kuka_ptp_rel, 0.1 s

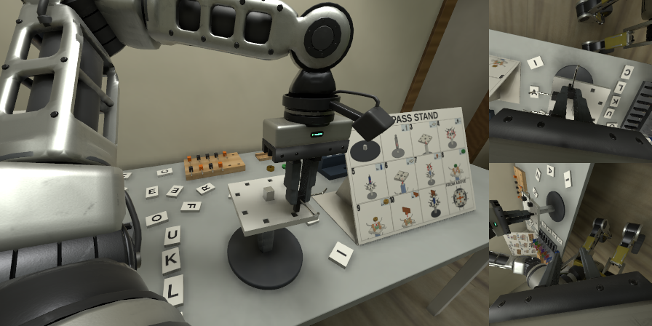R joints 128 63 -102 120 -31 69 40, 304 -108 1012, -17 68 -71, 18 -68 -71, 36. L joints -24 134 45 120 134 -79 -63, 331 195 961, -3 -5 -100, -90 43 0, 13. Torso joints 256. Base. Head 48 29. Camera 101 68 1156, 58 65 -49, 74 -67 0

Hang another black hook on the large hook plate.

L: PTP_REL {A1 0.45, A2 0.74, A3 0.01, A4 0.67, A5 -0.77, A6 0.19, A7 0.68}
L: GRIP(0.0)
